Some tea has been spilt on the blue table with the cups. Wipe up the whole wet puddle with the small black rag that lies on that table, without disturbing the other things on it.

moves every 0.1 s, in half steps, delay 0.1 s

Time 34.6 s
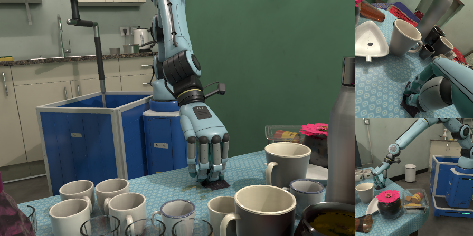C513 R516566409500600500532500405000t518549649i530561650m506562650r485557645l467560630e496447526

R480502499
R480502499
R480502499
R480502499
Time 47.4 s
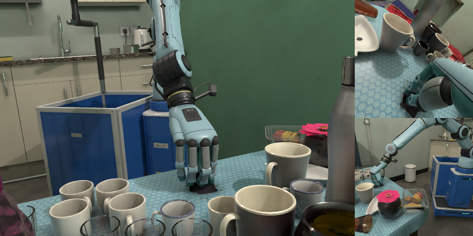C513 R511566405500600500532500405000t518549649i530561650m506562650r485557645l467560630e493450524

R521502497
R523502500
R521502499
R521502499
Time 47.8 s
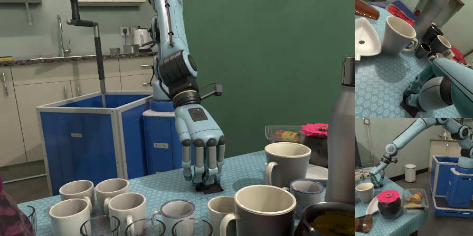C513 R514566405500600500532500405000t518549649i530561650m506562650r485557645l467560630e495451524

R520502501
R522502501
R522502503
R522502503
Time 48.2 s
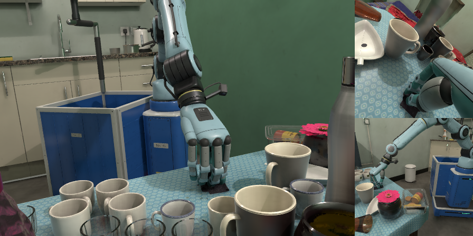C513 R517566405500600500532500405000t518549649i530561650m506562650r485557645l467560630e496451524

R521502505
R521502505
R521502507
R519502507
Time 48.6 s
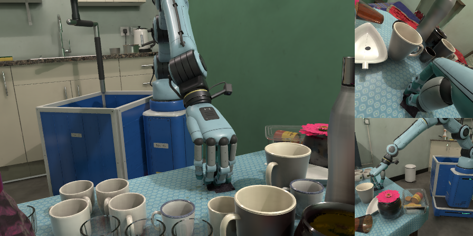C513 R521566406500600500532500405000t518549649i530561650m506562650r485557645l467560630e498450524

R519502507
R521502507
R521502507
R521502507
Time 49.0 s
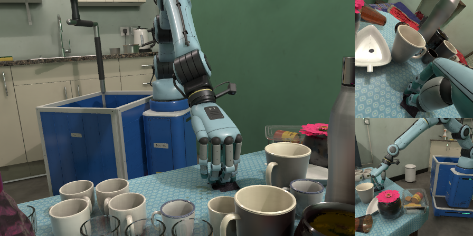C513 R523566407500600500532500405000t518549649i530561650m506562650r485557645l467560630e499450525

R517504506
R515504506
R511502505
hold
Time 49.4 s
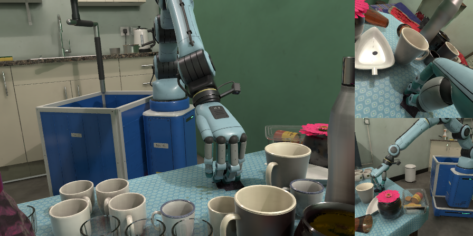C513 R526566407500600500532500405000t518549649i530561650m506562650r485557645l467560630e501449525

hold
hold
hold
hold
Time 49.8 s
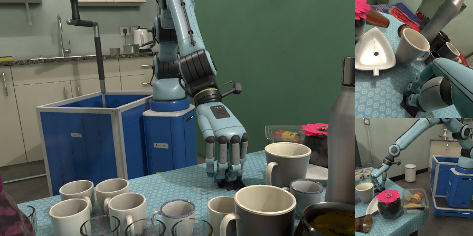C513 R526566408500600500532500405000t518549649i530561650m506562650r485557645l467560630e501449525

R500502500
R496502499
R494502499
R490502499
